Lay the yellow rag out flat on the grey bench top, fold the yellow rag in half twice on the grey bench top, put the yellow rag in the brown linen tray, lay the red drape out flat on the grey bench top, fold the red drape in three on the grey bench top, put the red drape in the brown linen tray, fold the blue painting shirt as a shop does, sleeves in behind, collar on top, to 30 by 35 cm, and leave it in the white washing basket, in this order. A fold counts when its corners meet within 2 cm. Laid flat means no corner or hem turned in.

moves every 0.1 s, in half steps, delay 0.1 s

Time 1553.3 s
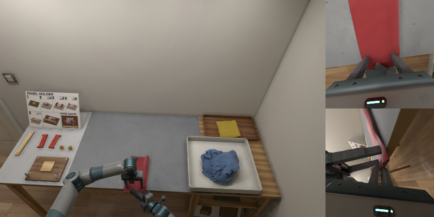C544 R453832401426526562498592460010e564831303 L458833408501600500600499496084e377787392

hold
hold
hold
R499500499497500500495
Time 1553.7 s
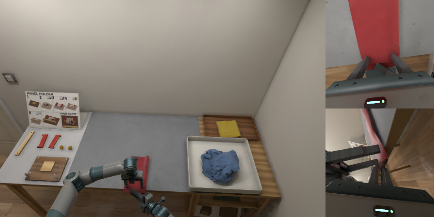C544 R453832401426526562498592460010e564832303 L458833408501600500600499496084e377787392

R501500499497500500495
hold
hold
R499502499
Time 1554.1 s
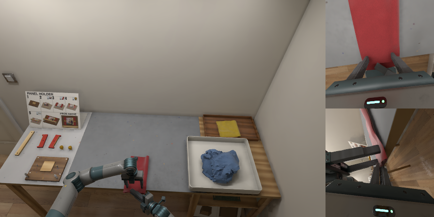C544 R453832401426526562498591459004e565831303 L458833408501600500600499496084e377787392

R499502499499500499490
hold
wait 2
L499488501e498478509
L497470503e492452517
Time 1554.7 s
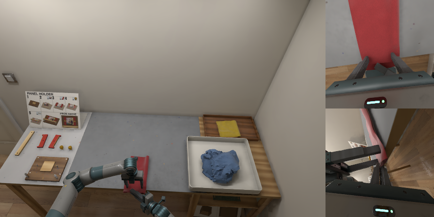C544 R453832401426526562498591460004e565831303 L458833408501600500600499496084e377786392

L496444507500502497500e484420526
L493422510500504494500e475398531
L481414515500512492500e457396526
R499500499 L467416521499518489500
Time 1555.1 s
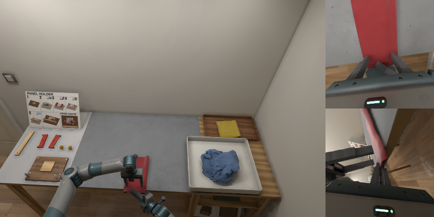C544 R453832401426526562498591460004e565831303 L458824409503600500600497494084e373772397

R500498500496500499500 L447430525501528484500
R499496501 L433446529501534484500
R499494501494500500500 L424458531503540484500
R499490501494500500500 L424466531505542486500
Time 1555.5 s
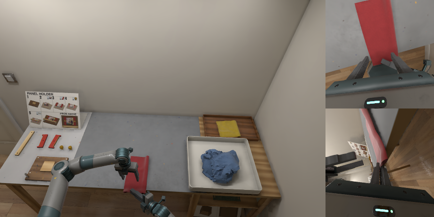C544 R453832401426527561498591459004e565831304 L452814413509600500598491482084e364766397

R499488501494500500500 L424470531506542487500
R499484501496500499500 L422476529507542490500
R499482501494500500500 L423482528507542490500
R499480504493500499500 L423488528507542490500
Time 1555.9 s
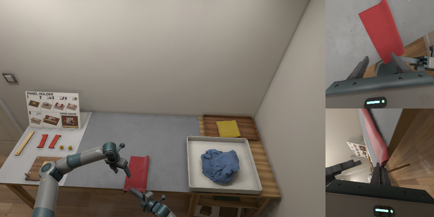C544 R453830402426529561498589455004e565831306 L438809419517598499588484456084e347764393

R499476507492500500500e504486534 L423492525508542491500
R499472513489500501500 L423492522510542492500
R499466518486500501500 L423490519511542491500
R500462524484498499500 L423488519511542491500
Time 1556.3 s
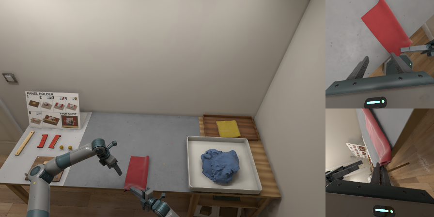C544 R453826404426532559498587451004e565829312 L425808424522597499574482436084e335764388

R500454530483498501500 L420490522510542492500
R499450534480500501500 L420494525511542494500
R500446538480500501500 L420496522511542494500
R502442542477500501500 L423496519513542495500
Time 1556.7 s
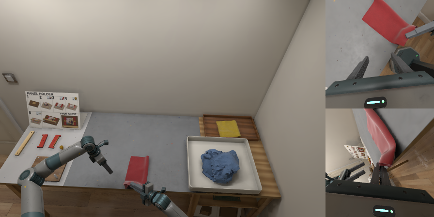C544 R453820408425536556498582443004e565826320 L414807427526596499559483421084e328764384

R501438547476500500500 L423492519513542495500
R502434551473500500500 L423490519513542495500
R501430555473500500500 L423492522513540495500
R501430558473500500500 L426496522513538495500
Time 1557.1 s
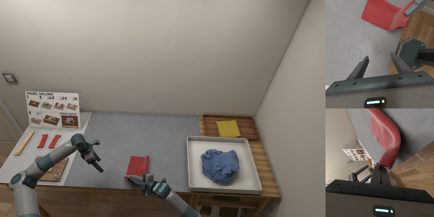C544 R454811415425543550498574433004e564819335 L402806431529596499538487408084e320764379

R503430559473500500500 L432498522513534495500
R504432561476502500500 L437498521510530495500
R504432563476502500500 L446498521508526497500
R506432565477502501500 L453498519508524497500
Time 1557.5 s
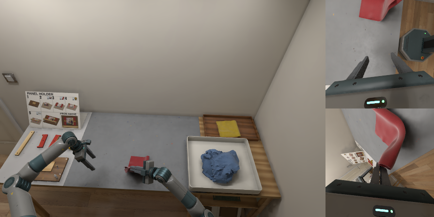C544 R454799427425551543497562421004e560807353 L389806435532595499516493402084e313763374

R505432566477502501500 L458496516507522498500
R505432566479502500500 L461496513507520498500
R500434568477502498500 L464496513507518498500
R500438565479502500500 L464498513507516498500
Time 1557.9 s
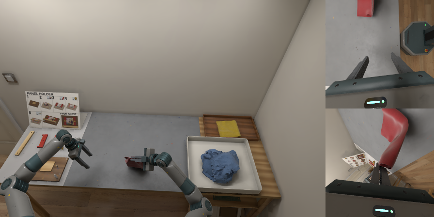C544 R455788438426556536497551414004e555796366 L382805438533594498503497400084e311763372

R500448554482500499500 L472498510506512500500
R503462538 L480498507
R502476521494500500500 L490498502501504501500
R503488508497502500500
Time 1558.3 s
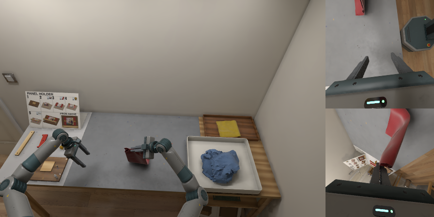C544 R455781446426560531497543410004e551789372 L378805440534594499497499400084e310763371

hold
L501498499
R501498499
hold
hold
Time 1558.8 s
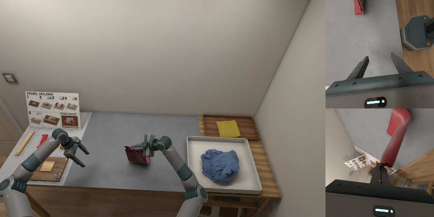C544 R455780448426560531496542409004e550787374 L377806441533594498496500400084e310763371

hold
R504498498 L504496498
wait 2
L503498497
hold
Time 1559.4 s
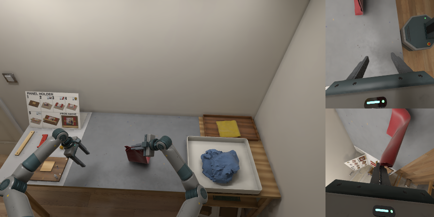C544 R455780448426560531496542409004e550787373 L377805441533594498496500400084e311763372

hold
hold
R503494497e494498500 L501494499e503492503
R503484497e493488502 L501482499e503482503
R500468497e493472502 L501466499e503466503
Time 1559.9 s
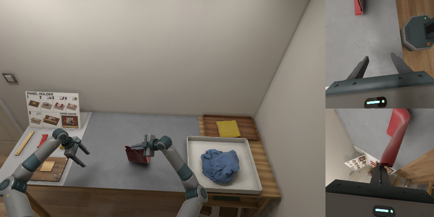C544 R455780448426560531496542409004e550787373 L378805441534594498496500400084e311762372

R500450497e494454503 L500448497e504454504
R500434497e496440504 L500434497e504442504
R503428497e497434506 L500428497e504438504
R503432497e496438504 L503432497e504440504
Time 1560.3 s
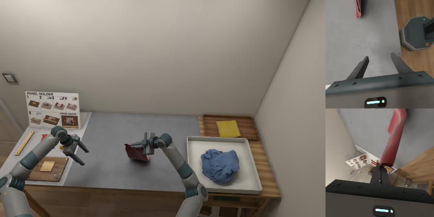C544 R455772448426560531496542409004e550778374 L377797441534594498496500400084e310753372

R503440497e497442503 L503438497e504444504
R501444499e496446502 L501444499e504448504
R501444499e496446502 L501444499e504448504
R501444499e496446502 L501444499e504448504
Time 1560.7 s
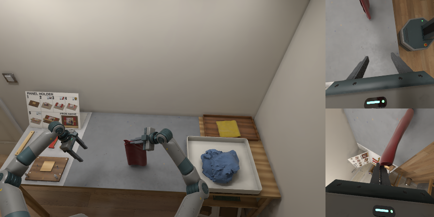C544 R455762448426560530496542409004e550769374 L377787441533594498496500400084e310744372

R501444496e496446502 L503444497e504448504
R501444496e497446500 L503444497e504448504
R501452496e499450499 L501452499e503450503
R501464499e497460497 L501464499e504462501
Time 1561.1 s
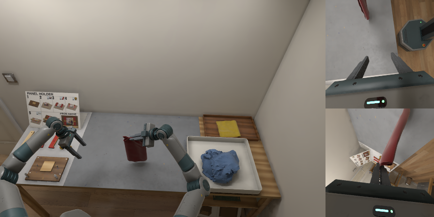C544 R455753448426560531496542409004e550760374 L378778441534594498496500400084e311735372

hold
R501492499
hold
hold
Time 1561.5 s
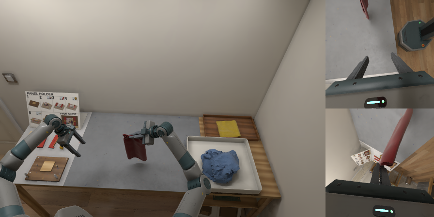C544 R455750448426560530496542409004e550758373 L378775441534594499496500400084e311732371

hold
hold
hold
hold
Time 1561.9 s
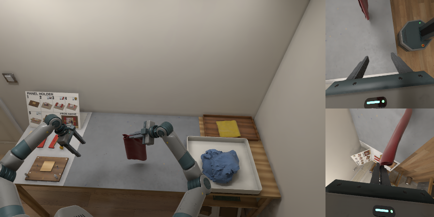C544 R455750448426560531496542409004e550758373 L378775441534594498496500400084e311732372

hold
hold
hold
hold
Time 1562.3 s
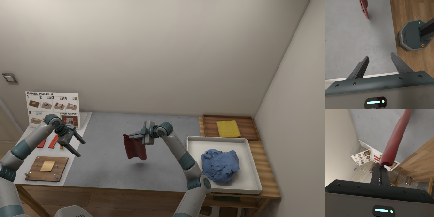C544 R455750448426560531496542409004e550758373 L378775441534594498496500400084e311732372

hold
hold
hold
hold
